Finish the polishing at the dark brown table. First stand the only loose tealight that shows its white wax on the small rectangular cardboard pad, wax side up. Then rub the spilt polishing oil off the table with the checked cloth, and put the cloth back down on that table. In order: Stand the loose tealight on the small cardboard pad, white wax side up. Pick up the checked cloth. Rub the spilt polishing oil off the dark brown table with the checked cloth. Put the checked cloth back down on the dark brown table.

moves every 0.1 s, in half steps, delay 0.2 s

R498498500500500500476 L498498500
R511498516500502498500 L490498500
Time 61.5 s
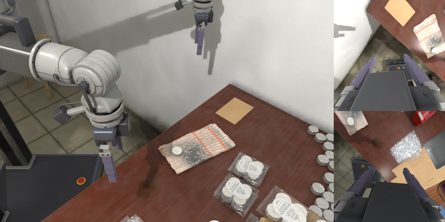C542 R470620340500600500500500400080e447558349 L530620475500600500499500400080e505558475

R529498542501504494500 L478498500
R546496567500504488500 L464498502
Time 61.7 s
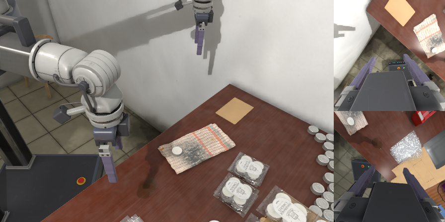C542 R471620341500600500499500400080e447558350 L530620475500600500499500400080e505558475

R554496582500506486500 L456498501
R559496587500508486500 L452498502
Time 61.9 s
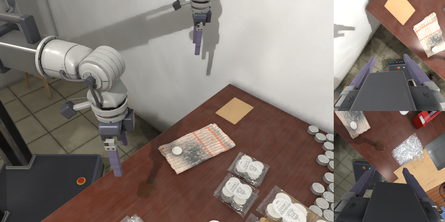C542 R475620347504600500498500400068e449558355 L526620475500600500500500400080e501558475

R562494589499508484500 L451498500
R562494589499508484500 L452498502
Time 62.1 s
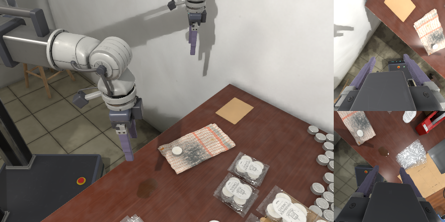C542 R481620356509600500495500400056e451558363 L522620475500600500499500400080e497558475

R562492589499508484500 L454498502
R562492589500506486500 L452498502
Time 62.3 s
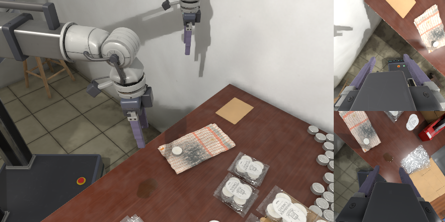C542 R488620365514599499492500400056e454558370 L517620475500600500499500400080e492558475

R562492589500506486500 L451498500
R562490589499508484500 L451498500
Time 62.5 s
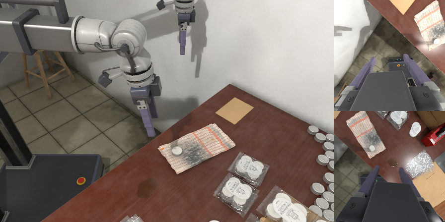C542 R494619374519598498490500401056e457558378 L512620475500600500500500400080e487558475

R562490589499508484500 L451498500
R554490578498506486500 L457498499
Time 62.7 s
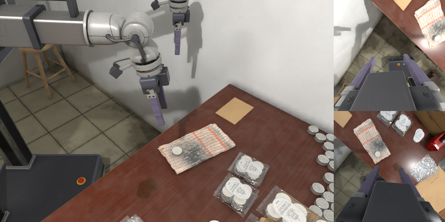C542 R500619383524597497487500401056e460558386 L507620475500600500500500400080e482558475

R543492564498504490500 L465498500
R527494540501504492500 L478498500
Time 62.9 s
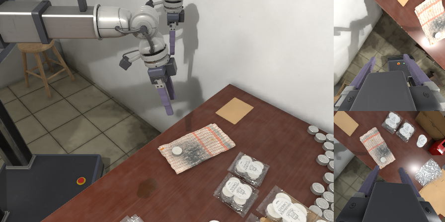C542 R506618391528596495485500401056e463558394 L503620475500600500500500400080e478558475

R513496518501502496500
hold
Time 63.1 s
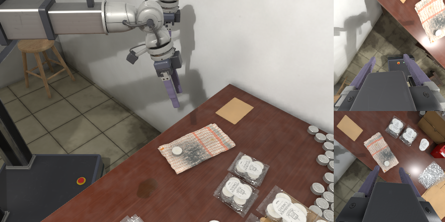C542 R509617396531595495483500401056e465558398 L500620475500600500499500400080e475558475

hold
R498498498
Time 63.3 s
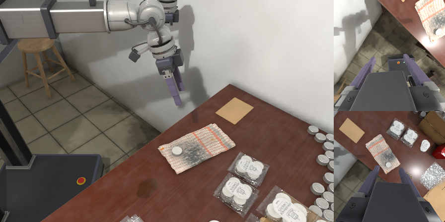C542 R510617397531595495483500401056e465558398 L500620475500600500499500400080e475558475

hold
hold
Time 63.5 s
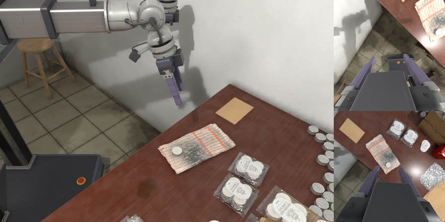C542 R510617397531595495483500401056e465558398 L500620475500600500500500400080e475558475

L498498500
hold
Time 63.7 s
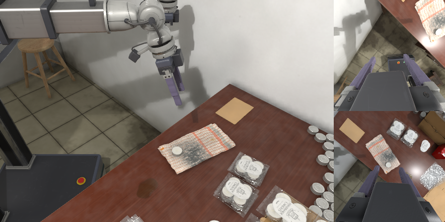C542 R510617397531595495483500401056e465558398 L500620475500600500500500400080e475558475

hold
hold
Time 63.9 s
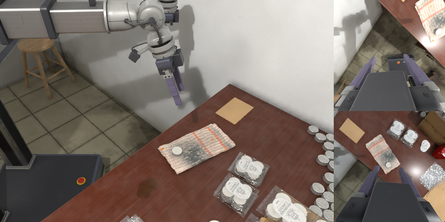C542 R510617397531595495483500401056e465558398 L500620475500600500500500400080e475558475

R498500500 L498500500
R498508500e500510502 L498508500e500510500
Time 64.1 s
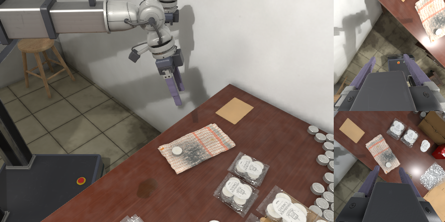C542 R510617397531595495483500401056e465558398 L500620475500600500499500400080e475558475

R500518500e500522502 L498520500e500522500
R500530500e500532500 L500530498e500532500
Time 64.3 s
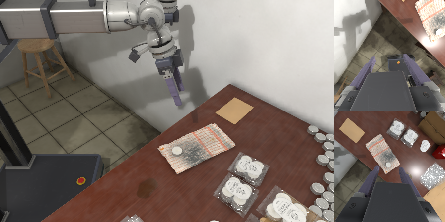C542 R510618397531595495483500401056e465558398 L500622475500600500499500400080e475558475

R500540500e502540500 L500540498e500540500
R498550500e504546499 L500550500e500546500
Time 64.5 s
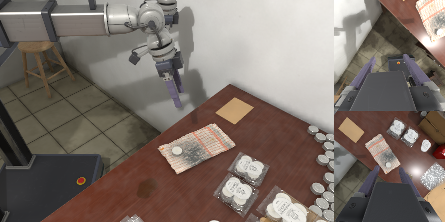C542 R510621397531595495483500401056e465561398 L500624475500600500500500400080e475561475

R498558500e508548499 L498558500e500548500
R500556500e506548499 L498558500e500548500
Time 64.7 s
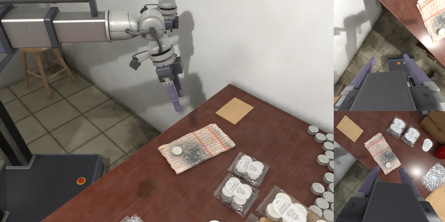C542 R510627397531595495483500401056e465566398 L500630475500600500500500400080e475566475

R500556500e504546499 L500558500e500546500
R498558500e502548500 L500560500e500548500
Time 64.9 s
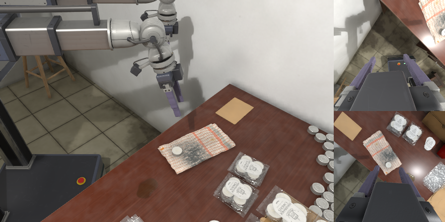C542 R510631397530595495483500401056e466571398 L500634475500600500500500400080e475571475

R498556500e502548500 L500560500e500548500
R498556500e500548500 L498558500e500548500
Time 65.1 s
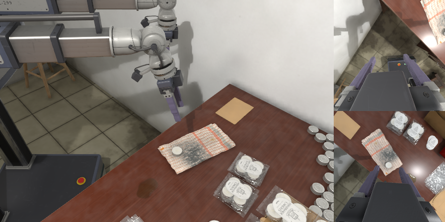C542 R510636397530595495483500401056e466576398 L500639475500600500500500400080e475576475

R500554500e500548500 L498558500e500548500
R500558500e502548500 L498560500e500548500
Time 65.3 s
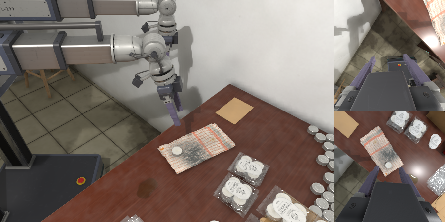C542 R510641397530595495483500401056e466581398 L500644475500600500500500400080e475581475

R500558500e502548500 L500560500e500548500
R498556500e500548500 L500560500e500548500
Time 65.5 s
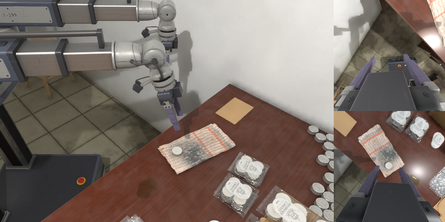C542 R510646397530595495483500401056e466586398 L500649475500600500499500400080e475586475

R498558498e500548500 L500560500e500548500
R498556500e500548500 L498558500e500548500
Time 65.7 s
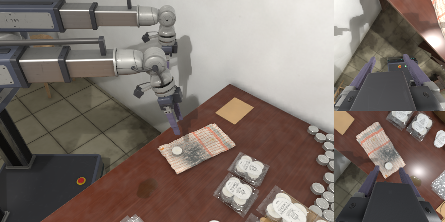C542 R510651397530595495483500401056e466591398 L500654475500600500500500400080e475591475

R500556500e500548500 L498558500e500548500
R500556500e502548500 L498560500e500548500
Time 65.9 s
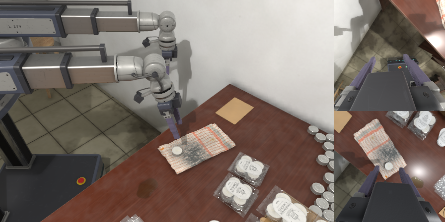C542 R510656397530595495483500401056e466596398 L500659475500600500500500400080e475596475

R500556500e502548500 L500558498e500548500
R498556500e500548500 L500558498e500548500
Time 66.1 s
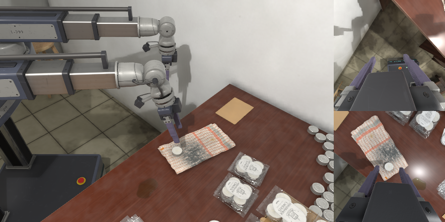C542 R510661397530595495483500401056e466601398 L500664475500600500500500400080e475601475

R498554500e498548500 L500556500e500548500
R498546500e496548501 L498550500e500548500
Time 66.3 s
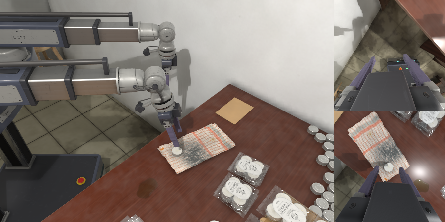C542 R510667397530595495483500401056e466606398 L500670475500600500500500400080e475606475

R500536500e494542501 L498538500e500542500
R500524500e496526501 L500524500e500526500
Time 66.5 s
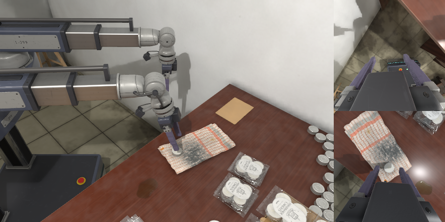C542 R510671397531595495483500401056e465611398 L500674475500600500500500400080e475611475

L500508500
hold
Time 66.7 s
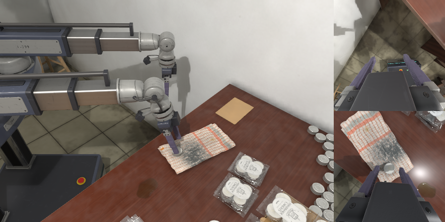C542 R510674397531595495483500401056e465614398 L500677475500600500500500400080e475614475

hold
R498502498 L498502500
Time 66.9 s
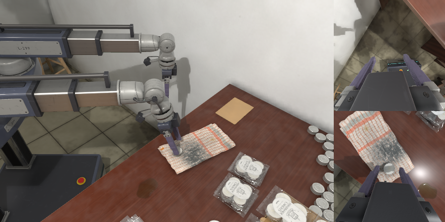C542 R510674397531595495483500401056e465614398 L500677475500600500500500400080e475614475

R498514498e498516500 L500514500e500516500
R500528500e500532500 L500528500e500532500
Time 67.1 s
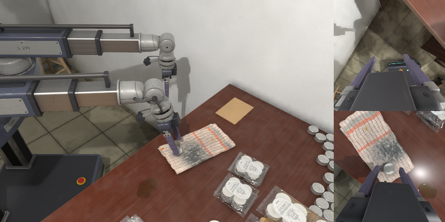C542 R510674397531595495483500401056e465615398 L500677475500600500500500400080e475615475

R500536500e500538502 L500536500e500538500
R500530500e500532500 L498530500e498532500
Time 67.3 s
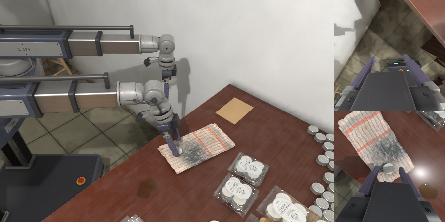C542 R510677397531595495483500401056e465617398 L500680475500600500500500400080e475617475

hold
hold
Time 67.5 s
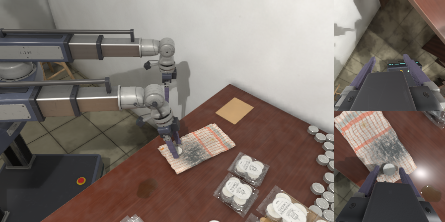C542 R510681397531595495483500401056e465621398 L500684475500600500500500400080e475621475

hold
hold
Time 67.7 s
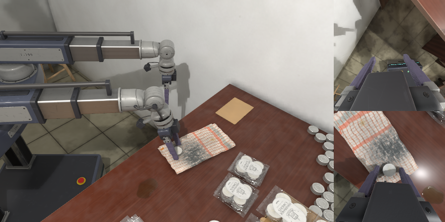C542 R510681397531595495483500401056e465621398 L500684475500600500499500400080e475621475

R498498500500500500478
hold
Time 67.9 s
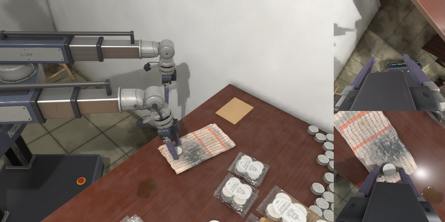C542 R510681397531595495483500401056e465621398 L500684475500600500500500400080e475621475

hold
hold
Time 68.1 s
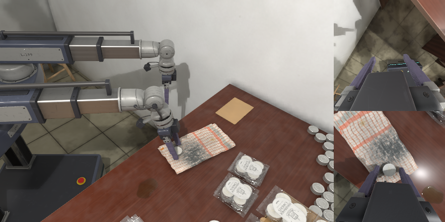C542 R510681397531595495483500401056e465621398 L500684475500600500500500400080e475621475

hold
hold
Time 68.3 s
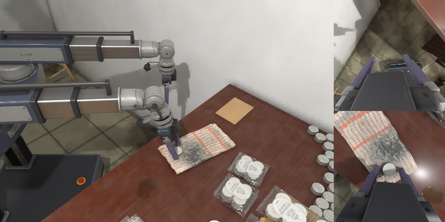C542 R510681397531595495483500401050e465621398 L500684475500600500500500400080e475621475

hold
R500498500500500500495
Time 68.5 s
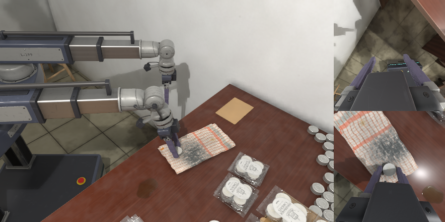C542 R510681397531595495483500401037e465621398 L500684475500600500500500400080e475621475

hold
hold
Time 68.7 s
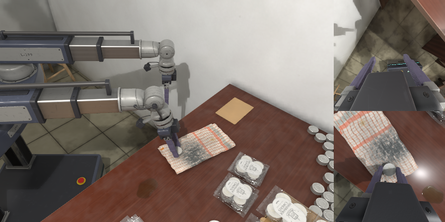C542 R510681397531595495483500401036e465621398 L500684475500600500500500400080e475621475

hold
hold
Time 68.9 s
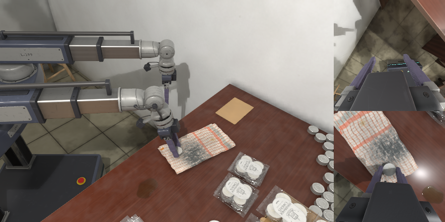C542 R510681397531595495483500401036e465621398 L500684475500600500500500400080e475621475

hold
hold
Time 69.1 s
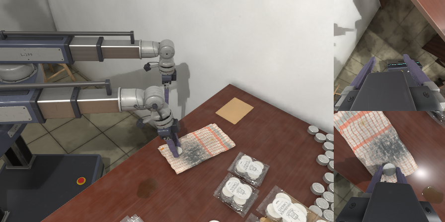C542 R510681397531595495483500401036e465621398 L500684475500600500500500400080e475621475

hold
hold
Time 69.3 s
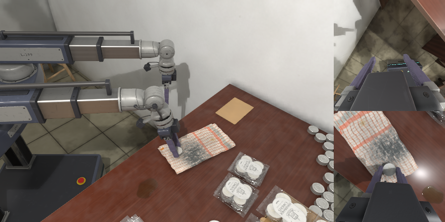C542 R510681397531595495483500401036e465621398 L500684475500600500500500400080e475621475

R498494500 L500496500
R498484500e498486500 L500484500e500486500
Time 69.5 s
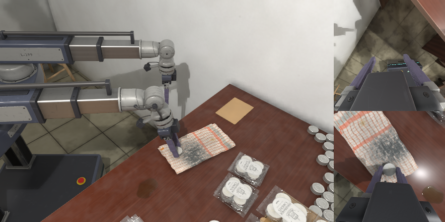C542 R510681397531595495483500401036e465621398 L500684475500600500500500400080e475621475

R498470500e498472500 L500470500e500472500
R500460500e500462500 L498460498e500462500
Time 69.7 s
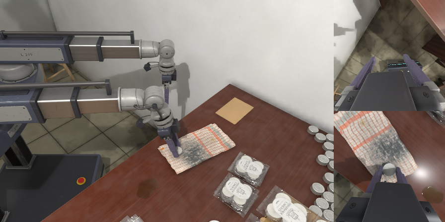C542 R510680397531595495483500401036e465620398 L500683475500600500500500400080e475620475

R500464500e500466500 L498464498e500466500
R500478500e500480500 L500478500e500480500
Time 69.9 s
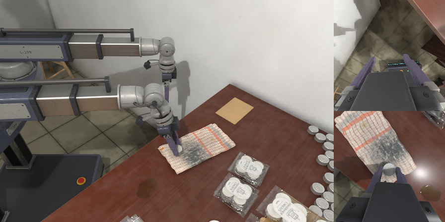C542 R510676397531595495483500401036e465617398 L500679475500600500500500400080e475617475

L500492500
hold
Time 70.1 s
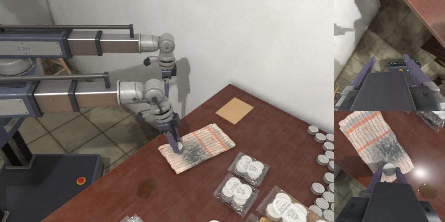C542 R510674397531595495483500401036e465614398 L500677475500600500500500400080e475614475

hold
hold
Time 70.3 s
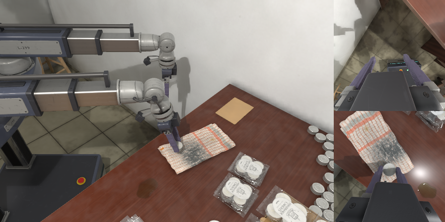C542 R510674397531595495483500401036e465614398 L500677475500600500500500400080e475614475

R524498520
R550498544
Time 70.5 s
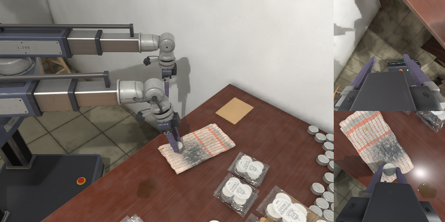C542 R510674397531595495483500401036e465614398 L500677475500600500500500400080e475614475

R571498563
R579498572
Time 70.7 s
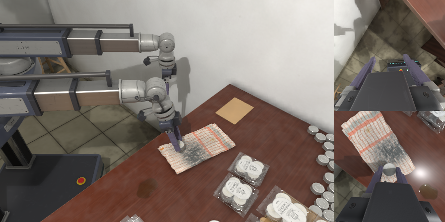C542 R514674401531595495483500401036e470614402 L500677475500600500500500400080e475614475

R582498576
R584498575
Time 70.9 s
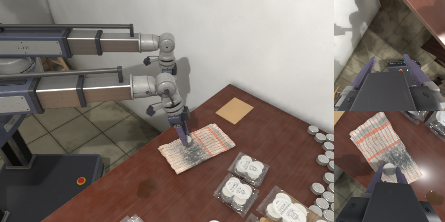C542 R522674408531595495483500401036e478614408 L500677475500600500500500400080e475614475

R581498574
R584496575
